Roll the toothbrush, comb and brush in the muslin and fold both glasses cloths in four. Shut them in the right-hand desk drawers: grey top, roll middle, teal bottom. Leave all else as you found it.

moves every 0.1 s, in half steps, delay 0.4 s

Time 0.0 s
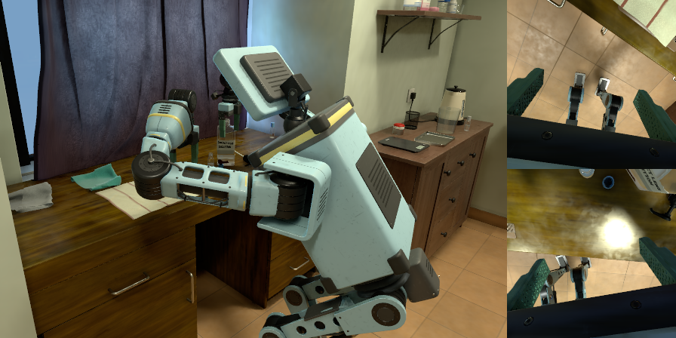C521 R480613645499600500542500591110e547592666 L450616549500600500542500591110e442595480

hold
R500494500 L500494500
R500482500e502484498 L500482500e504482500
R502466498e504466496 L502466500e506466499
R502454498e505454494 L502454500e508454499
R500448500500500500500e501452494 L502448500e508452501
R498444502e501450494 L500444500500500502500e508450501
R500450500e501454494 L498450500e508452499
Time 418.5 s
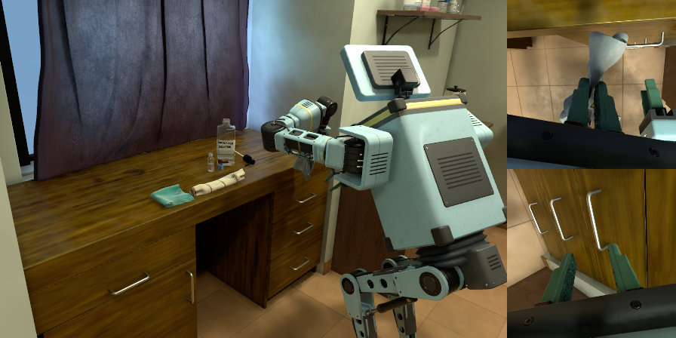C521 R595682676450574545445433550040e691674654 L567637663475596510584517551008e525603607

R487522515502500500490
R473542530502500502500
R469550537502502502500
R469548537502502504500
R469546535504500504500
R471546536
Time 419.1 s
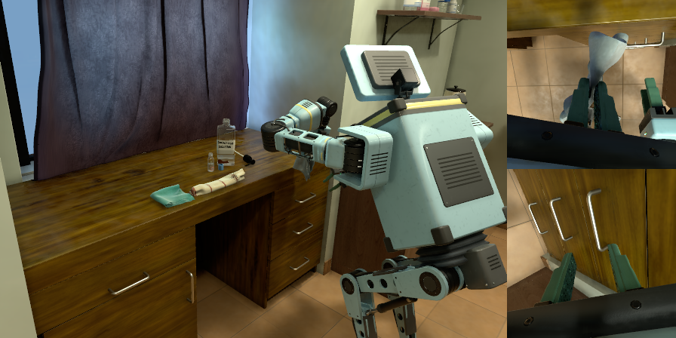C521 R592686679450574545446432550030e691674654 L567637663475596510584517551008e525603607

R471546536502500502500
R471544534502502502500
R482528521502500502500
R493510505
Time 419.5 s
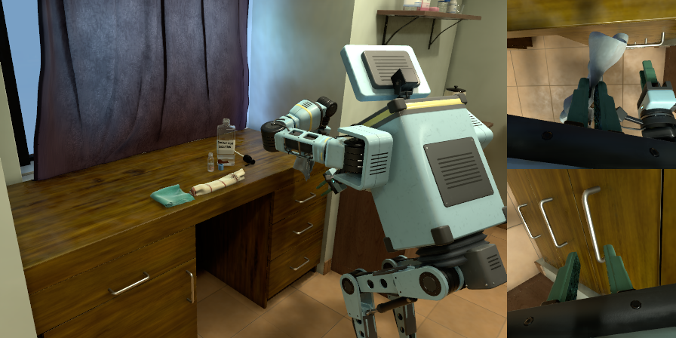C521 R586695686449572547447430549030e688674654 L567637663475596510584517551008e525603607

hold
hold
hold
hold
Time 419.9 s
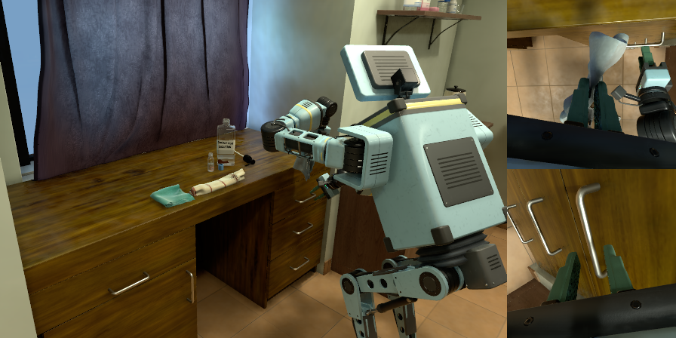C521 R581703692448571548448429548030e686673654 L567637663475596510584517551008e525603607

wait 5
R491512507500500500494
R485522513
R483526515
R483524515
R487520511
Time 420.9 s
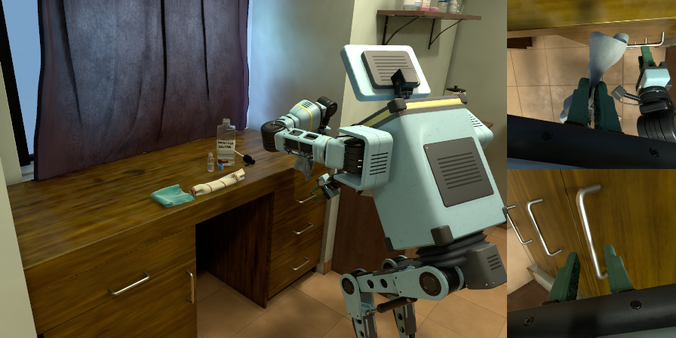C521 R581703692448571548448429548030e685673654 L567637663475596510584517551008e525603607

R491516507
R492512505
R493510505
R496506504
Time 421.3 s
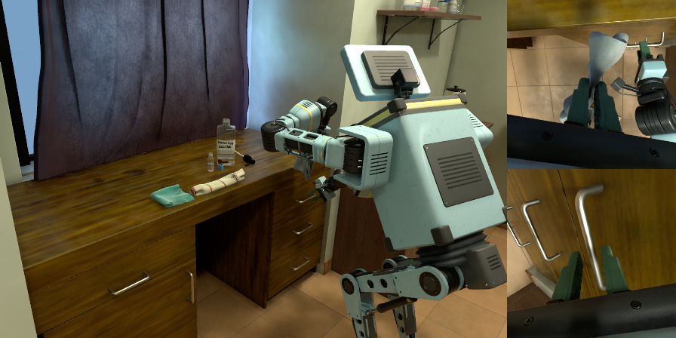C521 R577709695448571548448429548024e682673654 L567637663475596510584517551008e525603607

hold
hold
hold
R500500500500502500476
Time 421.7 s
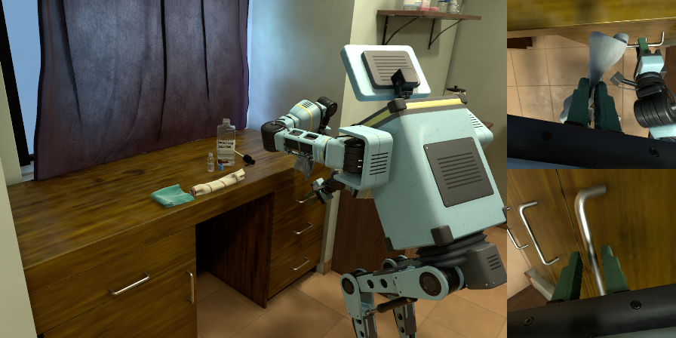C521 R576711696448571548448429548024e680672654 L567637663475596510584517551008e525603607

hold
R500500500500500500500
hold
hold
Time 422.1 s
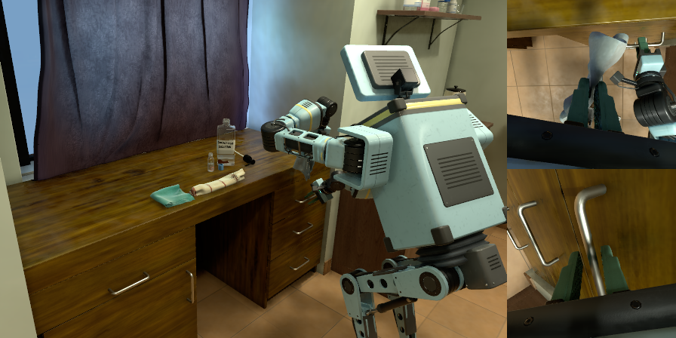C521 R576710696448570548449429548010e680672654 L567637663475596510584517551008e525603607

hold
R507504495
R511504489
R513506487
R513506487
R513506487
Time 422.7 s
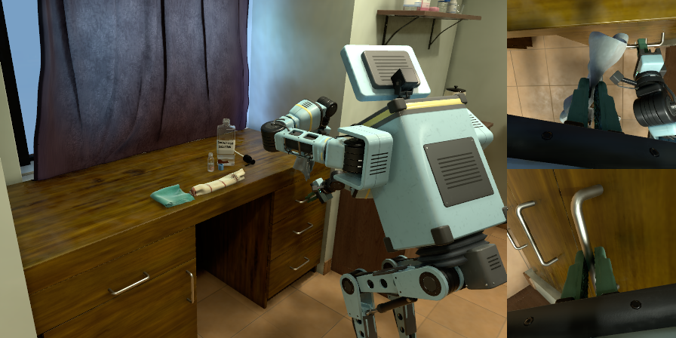C521 R576710696448570548449429548010e680672654 L567637663475596510584517551008e525603607

R513506489
R509506493
hold
hold
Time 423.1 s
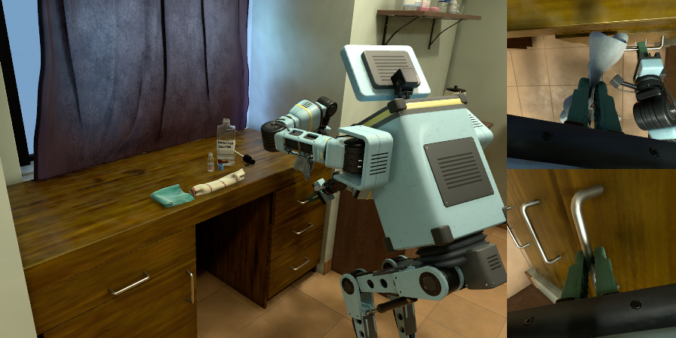C521 R578710694448570548449429548010e683674653 L567637663475596510584517551008e525603607

R515506487
R528506476
R535506469
R533506469
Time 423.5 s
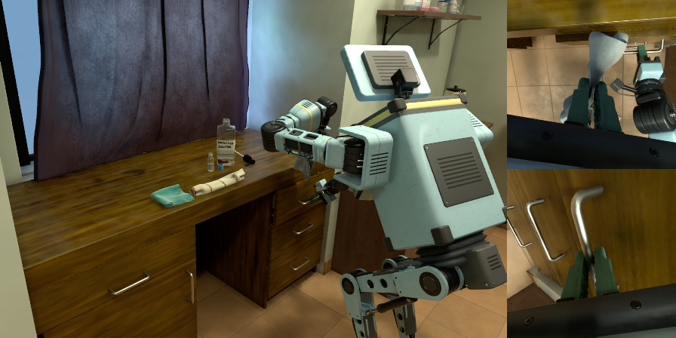C521 R579710693448570549449429548010e683674652 L567637663475596510584517551008e525603607

R531506471
R533506471
R533506469
R533506469
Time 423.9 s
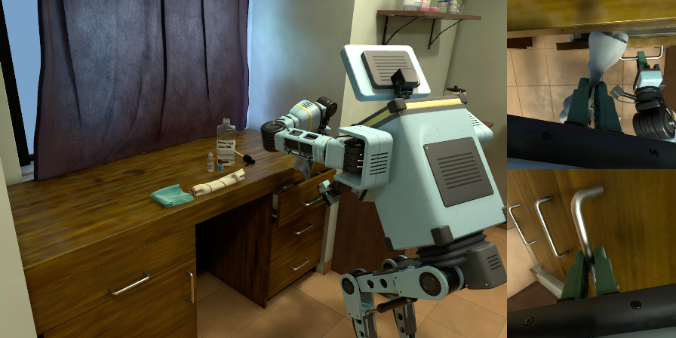C521 R585710688448570549449429548010e690676650 L567637663475596510584517551008e525603607

R533506469
R533506469
R531506469
R531506471
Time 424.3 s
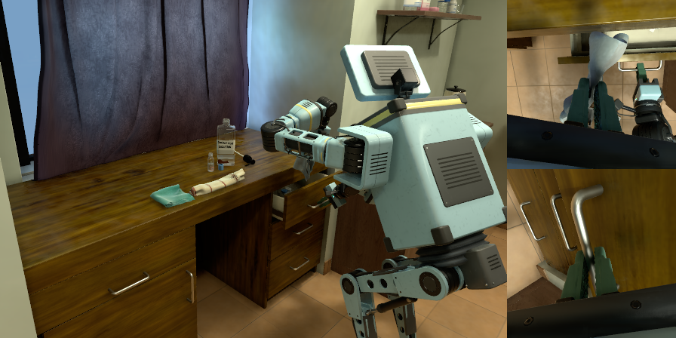C521 R591710682448570549449429548010e696678647 L567637663475596510584517551008e525603607

R529506470
R529504470
R531504469
R529506470
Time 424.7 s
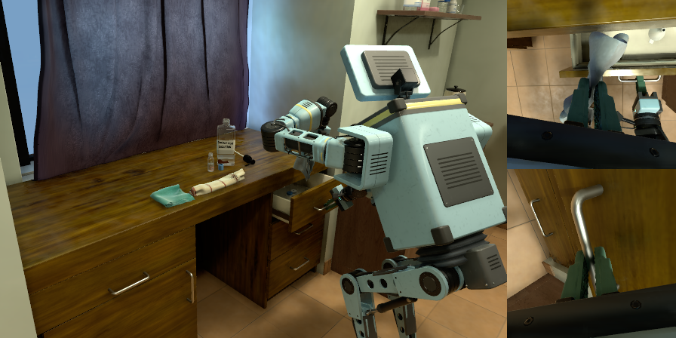C521 R597710676448570549449429548010e703680644 L567637663475596510584517551008e525603607

R518506479
hold
hold
hold
